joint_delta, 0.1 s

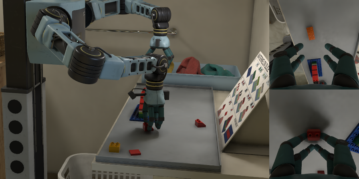R joints 64 51 -81 110 71 -85 -52, 430 -186 33, 0 0 -100, -36 93 0, 28, tips 19 -23 131, 19 21 131, -19 7 131, -19 -6 131. L joints 106 66 -106 120 -86 85 44, 411 249 156, 0 0 -100, 99 -17 0, 55, tips 19 35 131, 19 -36 131, -19 -35 131, -19 36 131. Torso joints 682. Base. Camera 552 -1675 559, -12 96 -26, 99 13 3

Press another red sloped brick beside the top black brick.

R525505496510520490504485t500503499i500494499m500496498r500504498 L502500502500503503500501t500500500i500500500m500500499r500500500 T498 B500500500
